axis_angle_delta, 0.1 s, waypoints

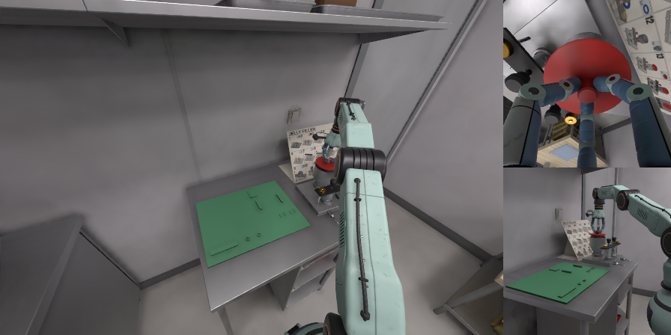R 452 -493 204, 0 0 -100, 35 -94 0, 18, tips 0 -17 146, 15 8 146, -14 8 146. Base. Camera 48 167 665, 70 -39 -60, -49 -87 0

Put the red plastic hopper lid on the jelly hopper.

position: 0.0 0.0 -0.4; rotation: 0.02 0.97 0.24 0.4; gripper: 0.4; thumb: 0.0 1.6 -0.8; index: -2.0 -1.4 -1.3; middle: 2.0 -1.1 -1.2
